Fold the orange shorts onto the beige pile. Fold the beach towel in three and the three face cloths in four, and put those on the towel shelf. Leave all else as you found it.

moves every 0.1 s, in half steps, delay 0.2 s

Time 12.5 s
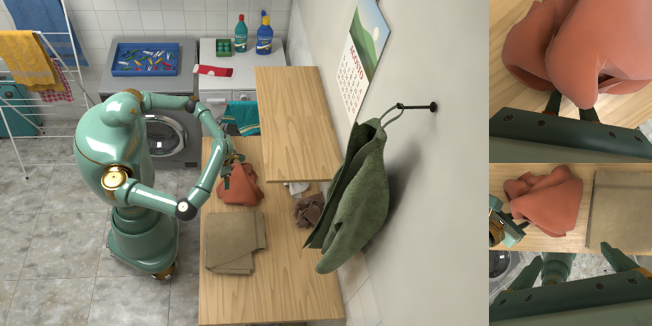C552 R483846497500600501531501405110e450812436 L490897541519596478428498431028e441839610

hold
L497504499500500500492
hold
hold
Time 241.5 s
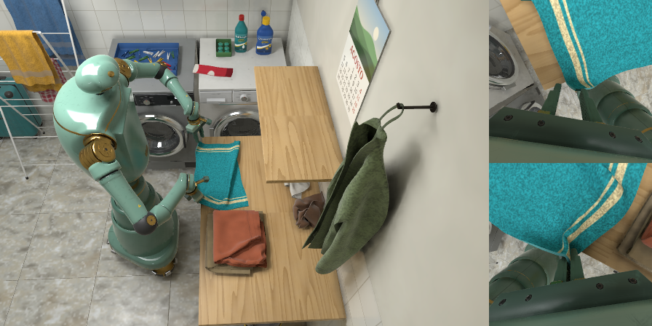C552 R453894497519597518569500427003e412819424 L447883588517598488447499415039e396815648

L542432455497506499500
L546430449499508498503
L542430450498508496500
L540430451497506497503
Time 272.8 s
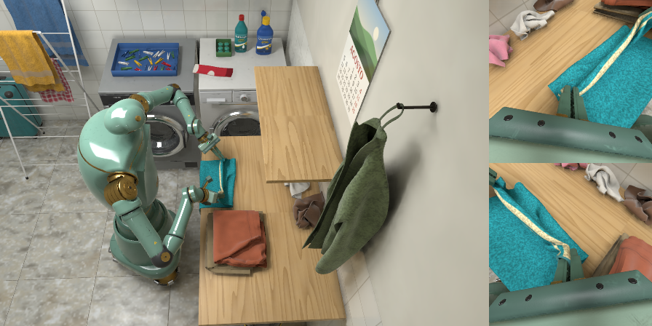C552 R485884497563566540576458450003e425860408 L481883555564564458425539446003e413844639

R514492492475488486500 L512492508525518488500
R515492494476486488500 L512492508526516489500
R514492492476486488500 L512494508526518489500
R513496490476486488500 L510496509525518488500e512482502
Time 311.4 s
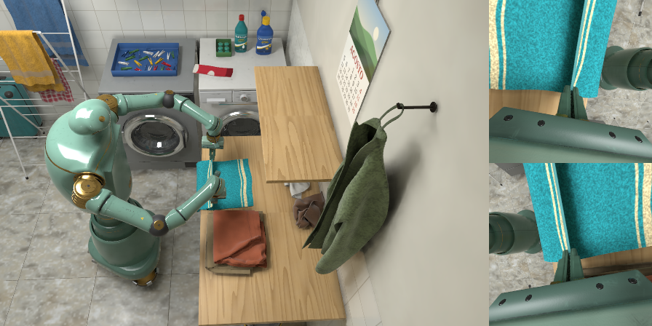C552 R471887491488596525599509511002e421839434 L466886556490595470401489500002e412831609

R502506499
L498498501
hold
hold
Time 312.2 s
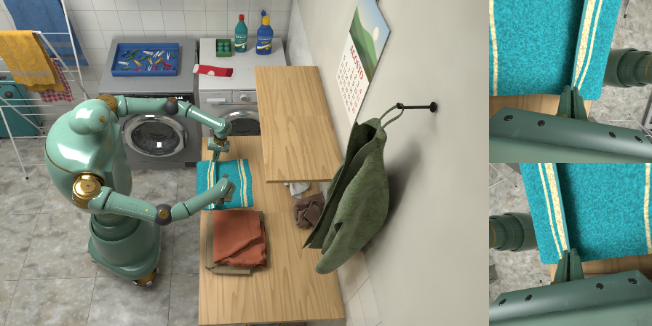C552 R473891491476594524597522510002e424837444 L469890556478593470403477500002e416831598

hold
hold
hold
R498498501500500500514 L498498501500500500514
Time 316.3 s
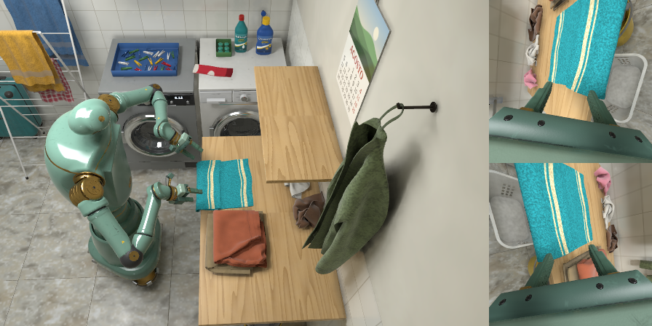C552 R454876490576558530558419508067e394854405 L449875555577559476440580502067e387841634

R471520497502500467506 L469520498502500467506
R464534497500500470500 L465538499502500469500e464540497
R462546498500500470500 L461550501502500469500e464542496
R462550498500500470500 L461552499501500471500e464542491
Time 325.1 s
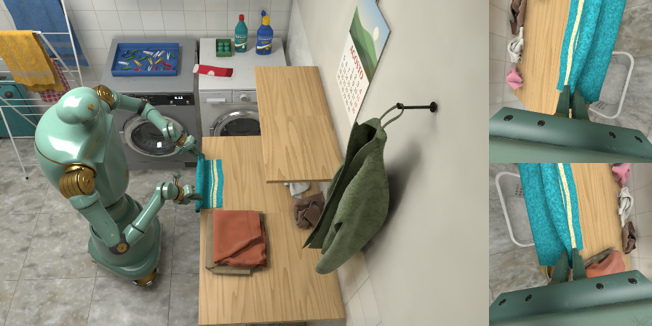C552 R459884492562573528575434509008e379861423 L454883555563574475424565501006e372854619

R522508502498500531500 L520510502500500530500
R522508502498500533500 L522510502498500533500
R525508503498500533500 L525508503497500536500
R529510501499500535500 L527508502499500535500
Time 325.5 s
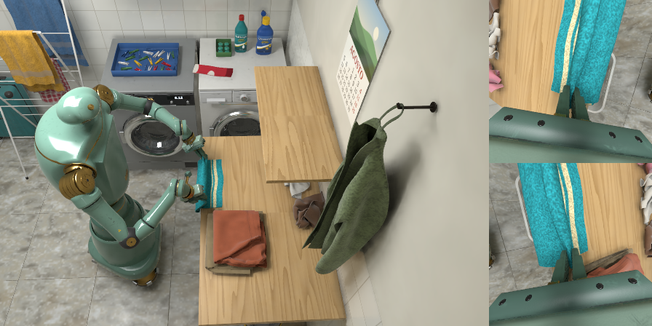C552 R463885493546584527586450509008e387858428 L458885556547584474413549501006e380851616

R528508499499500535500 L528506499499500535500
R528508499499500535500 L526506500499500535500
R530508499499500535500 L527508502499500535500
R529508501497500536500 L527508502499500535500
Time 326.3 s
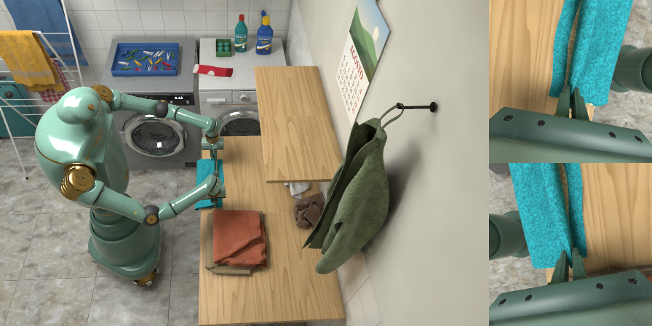C552 R473890493498597525599499510008e410842446 L469888557499596471400499501006e402838599

R502500499499500507500
hold
hold
hold
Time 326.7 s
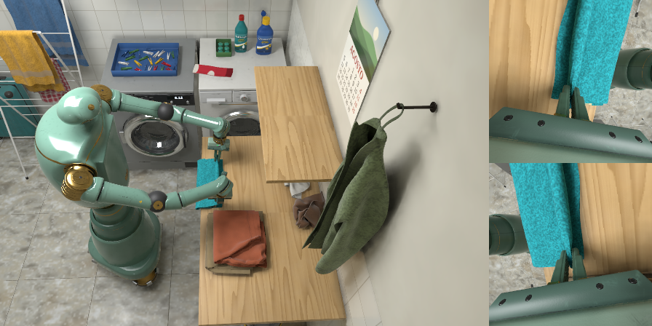C552 R476890494486596525599512511008e416831456 L472889557487595471401487500006e410830587

hold
R500500500
R500498500500500500507 L498498501500500500514
R498498501 L498500501500500500510
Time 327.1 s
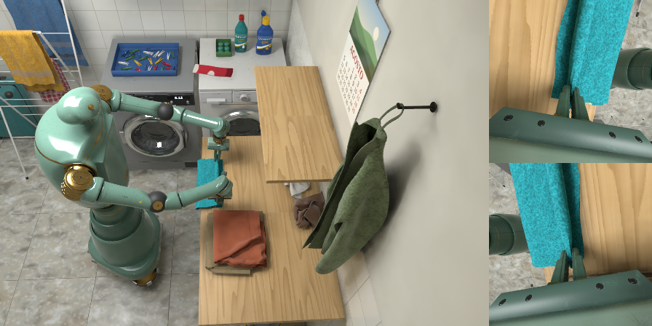C552 R476890494486596525599511510008e416832456 L472889557488595471401487500006e409830587

R497500499500500500516 L497500499500500500514
R495500498
hold
hold
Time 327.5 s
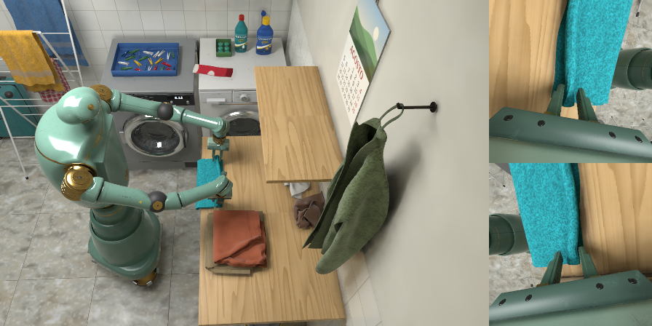C552 R476890493486596525599511511032e416832456 L472889557488595471401487500032e409830588

R498500501500500500516 L497500499500500500516
hold
R497498499 L497498499
R496480500501500491500 L496480500501500491500
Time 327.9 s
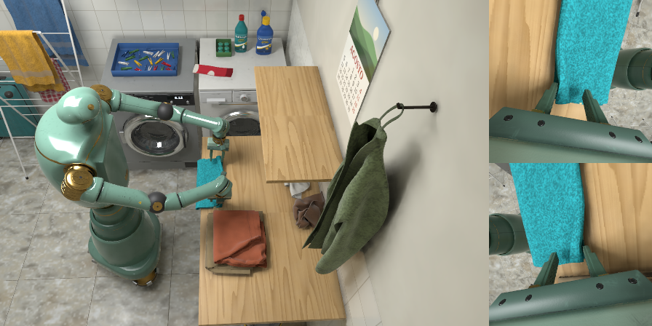C552 R475890493487596525599511511048e416832456 L471889557488595471401487500048e409830588

R489458500501500482504 L493458499501500480504
R485446500501500476500 L487446499501500476500
R485446500502500473500 L483444501500500474500
R483462501502500473500 L481460501500500474500
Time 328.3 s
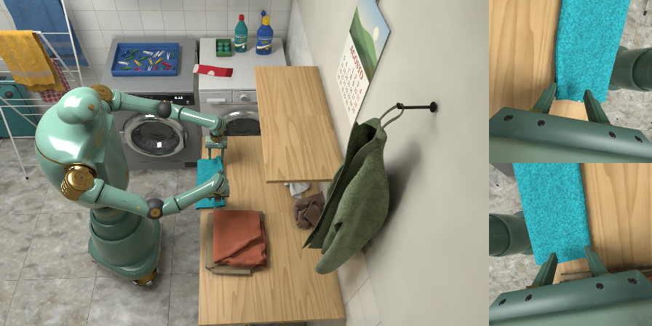C552 R474885493495597525599502510052e414836450 L471883557497596472400497500052e407833594

R478480500501500471504 L478480500501500471503
R474488500502500469500 L475488497500500470500
R473490498502500469500 L475488497500502470500
R473490498502500469500 L475488497500502470500
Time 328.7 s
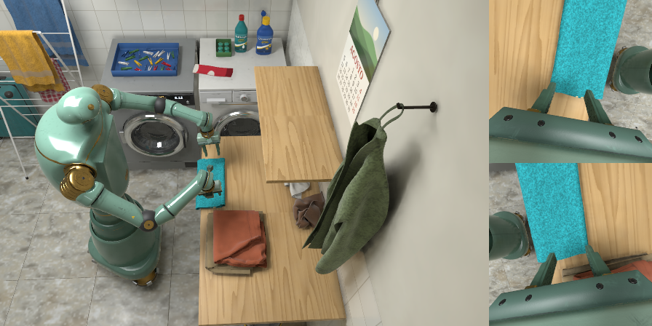C552 R471878493516595526598481510056e408843440 L467877557517595473402518500055e400837606

R473490498500500470503 L473490498500500468503
R473488498500500470500 L473490498502500467500
R473486498502500469500 L473488498502500469500
R473486498502500469500 L473486498500500470500
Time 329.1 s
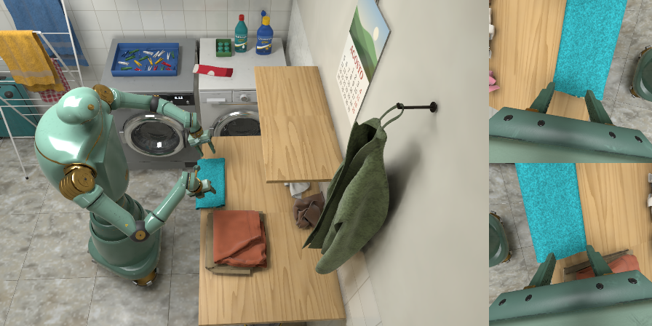C552 R466876493538589527591459510059e399851432 L462875556539588473408540500058e391842614

R473486498502500469504 L474486500500500470504
R472494501502500467500 L473496498502500467500
R471506499500500468500 L474506495502500467503
R471514497500500468500 L474512494502500467500
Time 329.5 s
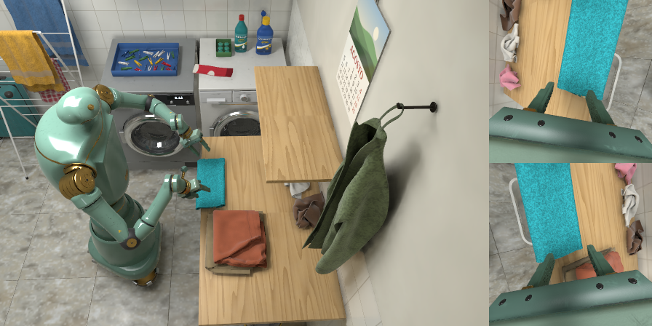C552 R461873492557577529578439509063e389856425 L457872556558578475420560501062e381847619

R471514497502500467505 L473512492502500467500
R471512497502500467500 L471512492502500467500
R470510500501500465500 L469510493502500467505
R471510499501500465500 L468510491501500465500
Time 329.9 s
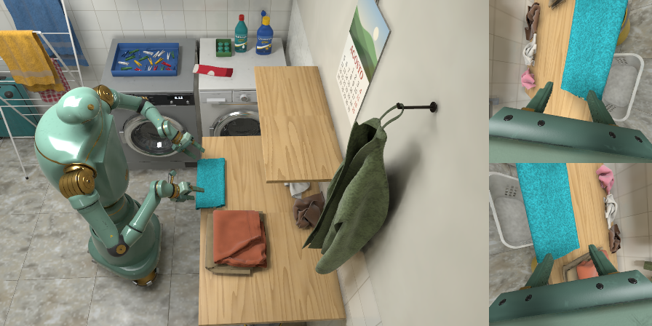C552 R455876492576559529559420508068e373862418 L451875554577559476439579502065e367854622

R471510497502500467505 L468512491501500465503
R471524497502500469500 L468524496502500467500
R467542498502500469503 L467542498500500470503
R464552497500500470500 L464550497501500471500
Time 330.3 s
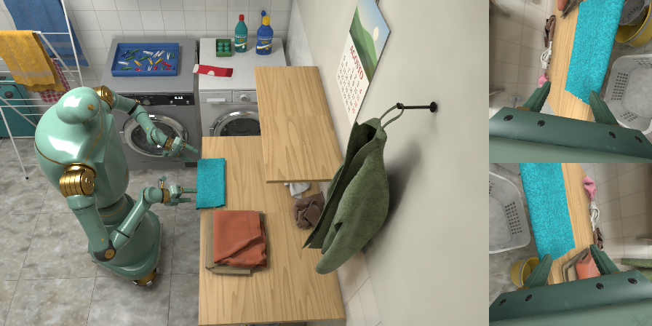C552 R450877491586541530541409507073e363864416 L445877553588542476457590503073e357858622

R464552497501500471500 L464552496501500471500e442522480
R475568497502500478500 L472566496502500478500e457522474
R488588498500500485500 L486586497502500484500e474522468
R496566500499500492500 L497564499
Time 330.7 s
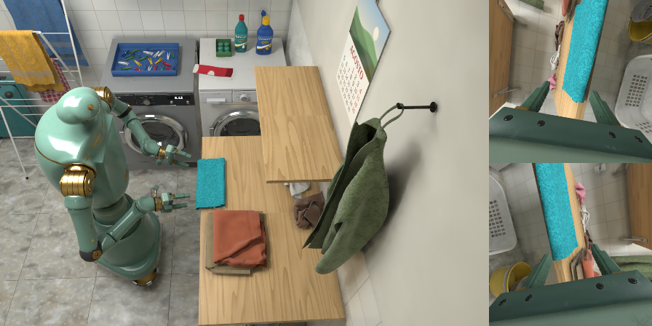C552 R443888491593522530521402505076e348867417 L438888552594524476477597504076e344862619

R497528499 L500528500
hold
hold
hold
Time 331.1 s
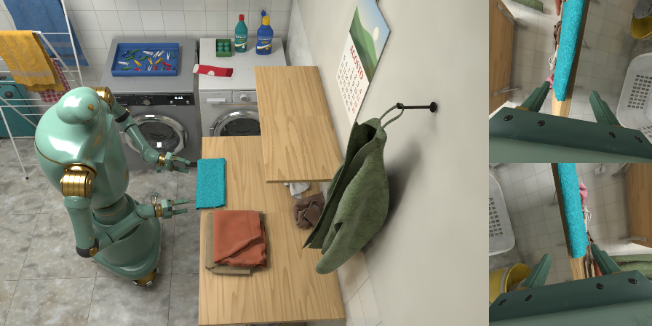C552 R442899491594517531516401505076e342869422 L437899552595519476481598504076e341866615

hold
hold
R501498502 L503498501
hold
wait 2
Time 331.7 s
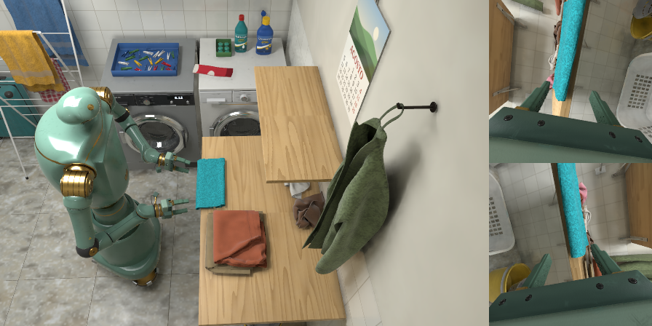C552 R442899491594517530516402506076e342869422 L438899552595519476481598504076e341865615

R518498501 L517500499
R536498504 L534500499
R544500508 L545502499
R542500509 L544502501
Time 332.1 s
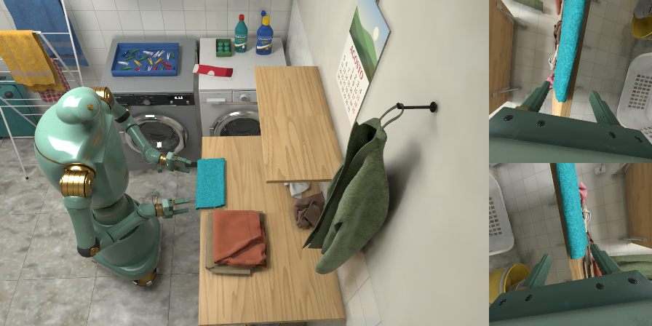C552 R446899492594517530516401506076e345870424 L441899552595519477481598504076e343866614

R541500509 L542500502
R540500507500500500486 L539500499500500500486
R526498505 L525498498
R509496501500500500485 L509496501500500500485
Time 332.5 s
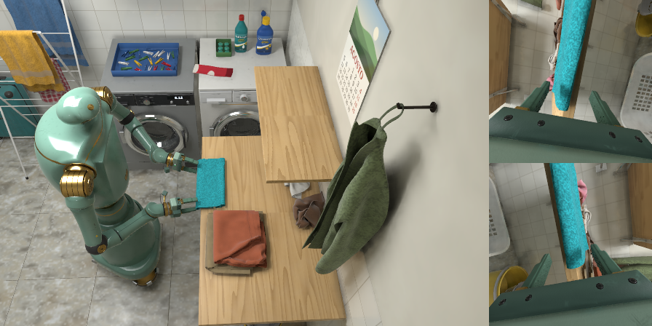C552 R454899493594517530516401506074e350871426 L450899552595519476482598504075e348866612

R496496502 L498494501
R496496502500500500486 L497494499500500500485
R498496501 L497496499
R499496498500500500490 L497496499500500500486
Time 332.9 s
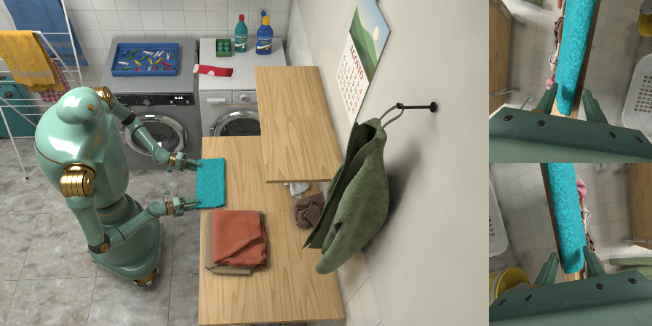C552 R456898494594517530516401506034e352871428 L452899552595519477482598504034e350867611

R497496499500500500490 L498496501
R497496499500500500490 L499496503500500500491
R498494501498500501490 L499496503500500500491
R496494500498500501493 L496496502500500500496
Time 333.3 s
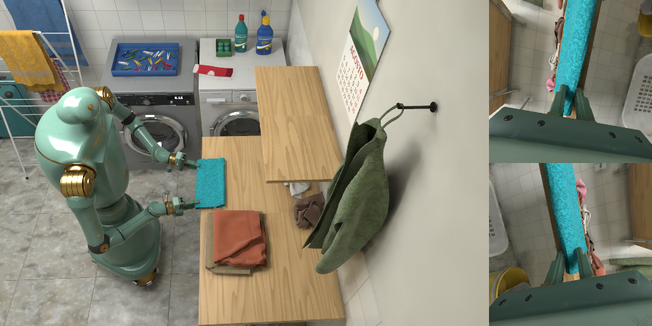C552 R456898494594517530516401505013e352871427 L451898552595519477482598504009e350866611

R487494499500500500500 L485494500
R477496501 L474494500
R470496501 L470496500
R471496499500500500513 L471496499500500500513
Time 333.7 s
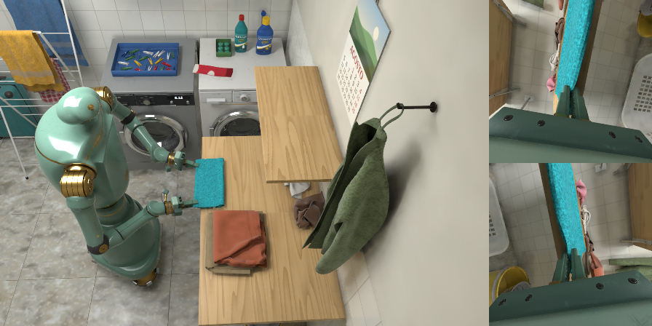C552 R454897494594518530517402506006e352871426 L449897552595519476481598504005e349866612

R482496499 L483496501
R493496499499500498515 L496496500500500500522
hold
R502498499 L504498498
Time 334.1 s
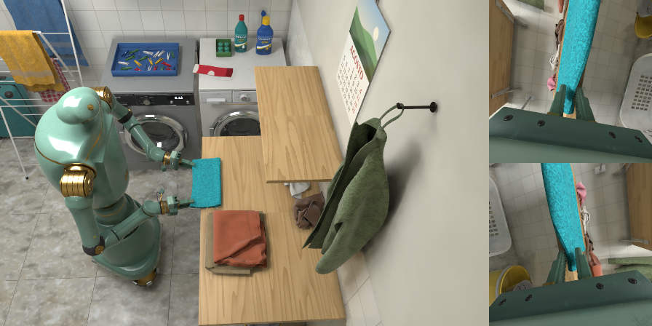C552 R449896494594518530517402506032e348870425 L445896552595519476481598504032e345866614

R508498499 L508498499
R515498500 L515500500
R520498501 L518500501
R520498501 L520498501
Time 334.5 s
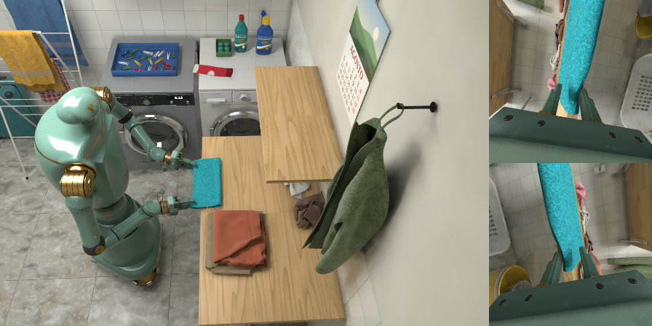C552 R450896493594517530516402506034e348870425 L446896552595519476481598504033e346866613

R520500501 L520498501e519498499
R517500499501500502489 L519500499500500500489e519498499
R511498500 L511502500
R504500500500500500488 L503502501500500500478
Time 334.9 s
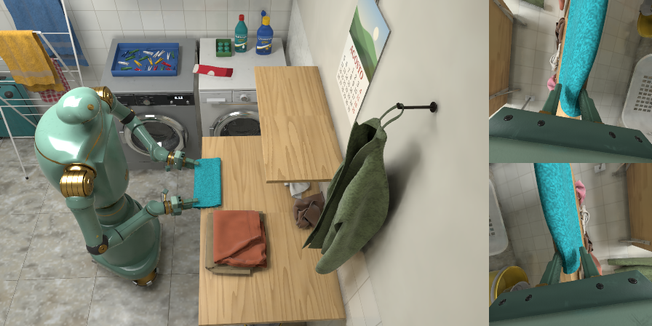C552 R455896494594517530516402506034e351871426 L450896552595519477481598504033e349866613

R500502500 L498502501
R500504500500500500494 L498502501500500500494
R498504501500500500494 L500502500500500500494
L500502500
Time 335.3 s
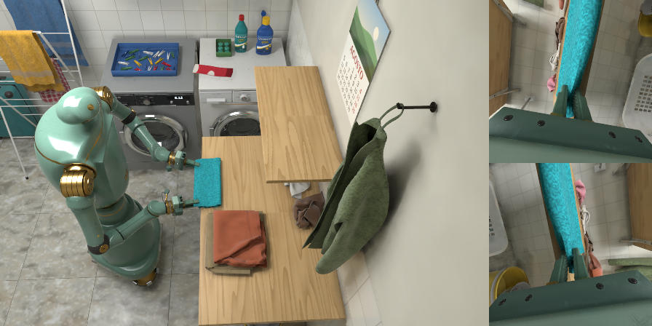C552 R456896494594518530517402506007e352871426 L451897552595519476481598504007e350866612

hold
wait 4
R500502500 L497502499
hold
hold
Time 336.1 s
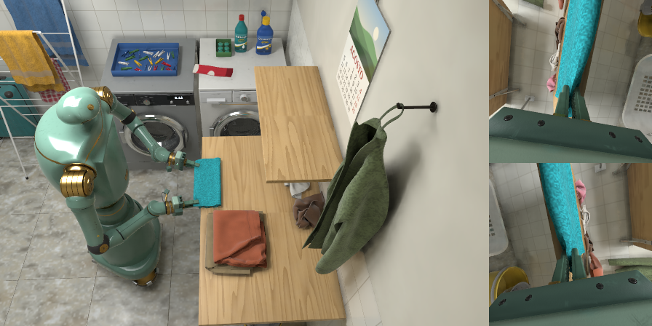C552 R455896494594517530516402506007e352871427 L451897552595519476482598504007e350866612

hold
R498494501500500500517 L498492501500500500517
R496490500 L496488500
R489492500 L491490499
R485496500 L486494497
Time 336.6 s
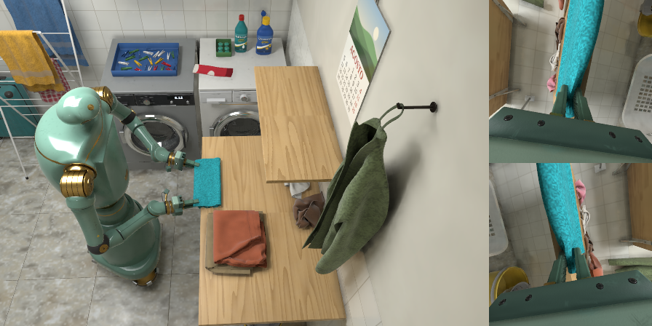C552 R455896494594517530516402506024e352871427 L451896552595519476482598504024e350866612

R481498501 L482496499
R480498499e490498491 L480500499
R480498499 L478500500
R482498499500500500488 L480500499500500500513
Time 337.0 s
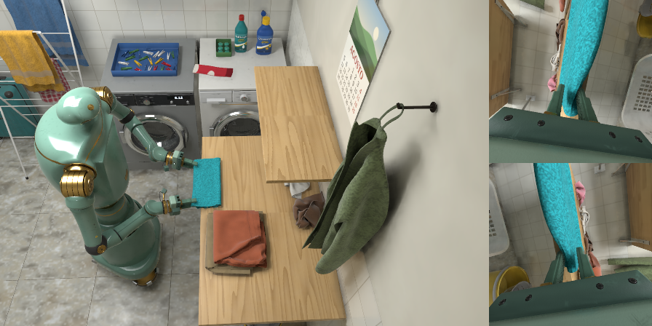C552 R452895494594518530517402506024e350871426 L448895552595519477481598504024e348866613

R488500498 L485502500
R497504499500500500482 L487506499500500500526
R500508500 L489508500
R500508500 L485508500500500500516
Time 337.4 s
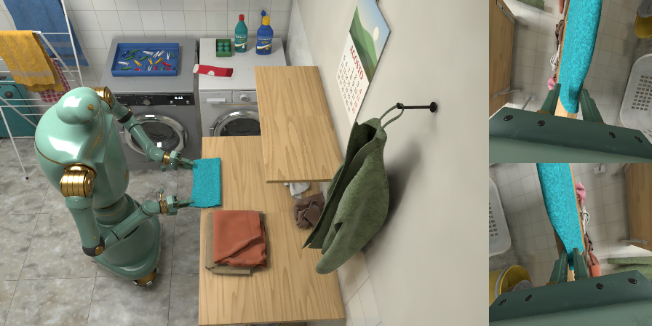C552 R449895493594518530517402506004e348870424 L444896551595519477481598504050e345866614

R497504499 L462508487
L442506470
L457504444
L487504425e503526445
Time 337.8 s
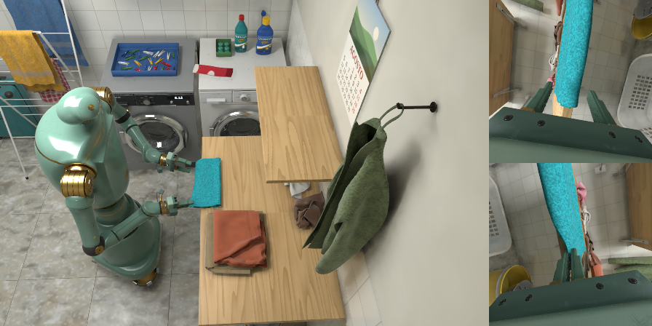C552 R449897493594518530517402506004e347870425 L438898550595519476481598505066e342866614

R500500500 L502504415e516528435
L504502414e517524430
L501500413e515522427
L502500415
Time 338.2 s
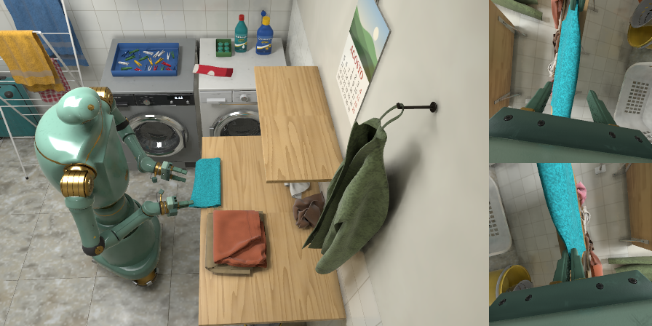C552 R449897493594518530517402506004e347870424 L435899534595519477481598504066e341871603

L502500415
L503498419
L503498449
hold
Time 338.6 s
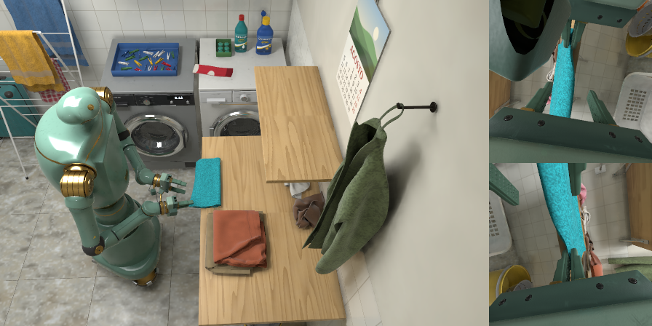C552 R449897493594518530517402506004e347870425 L436899515595519477482598504066e344875587

L498500501
hold
hold
hold
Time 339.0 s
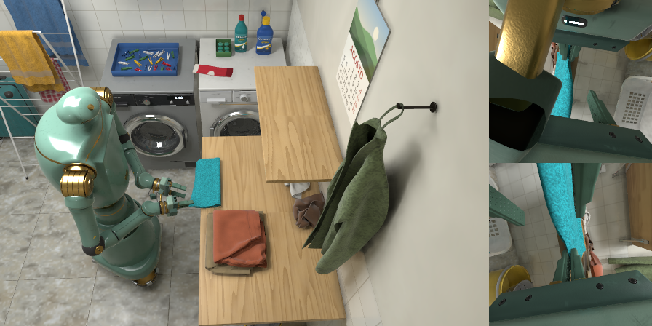C552 R449897494594518530517402506004e347870425 L436899511595519477481598504066e345876581

R500496500 L523498499500500500503
R501492502 L546498496500500500497
R501490502 L556500494
R498490501 L554502495
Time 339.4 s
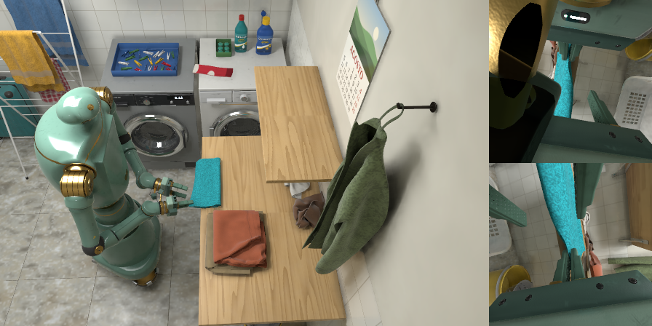C552 R449896493594518530517402506004e347870424 L439898511595519477481598504068e346876581

R498490501 L550498497
R500490500 L547496498500500500483
L530496499
L511498500500500500485
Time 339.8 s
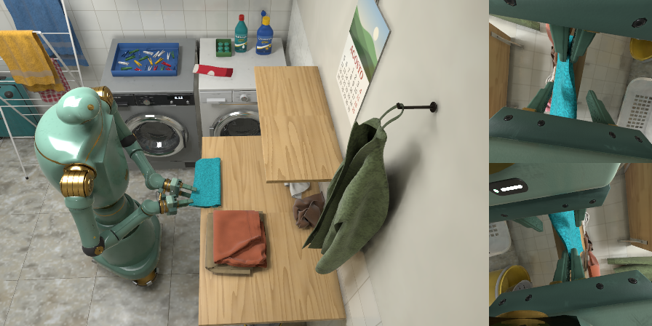C552 R449894494594518531517402506004e348870424 L452898510595519477482598505046e356874577

L500496500
L498494501500500500490
R500500500 L498496501500500500490
R500502500 L500496500500500500490
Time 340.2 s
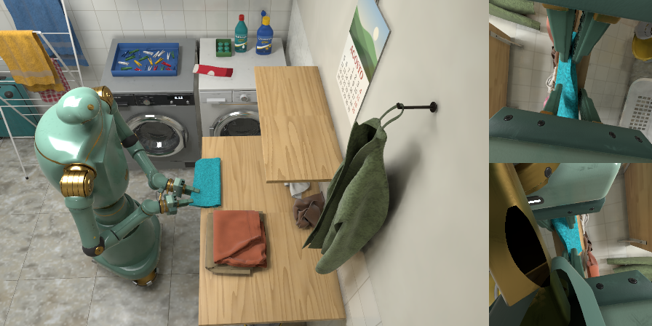C552 R449894494594518530517402506004e348870424 L453898510595519477482598504021e357874576

L500496500500500500490
R500500500 L501494502500500500494
R500500500 L501496502500500500494
hold
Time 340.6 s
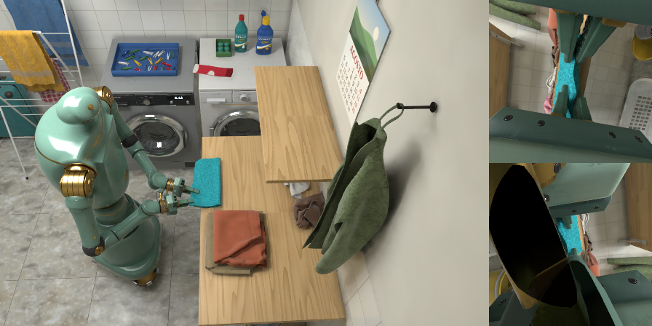C552 R449894494594518530517402506004e348870424 L453897510595519477481598504007e357874576

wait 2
R500502500500500500522
R500506500500500500540
R500508500500500500535
R502510499
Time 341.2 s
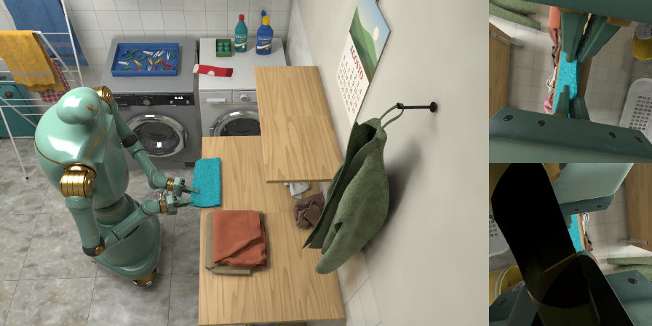C552 R449895494594518530517402506017e348870424 L453897510595519477481598504007e357874577

R513508499
R526504500
R532500500
R532500500
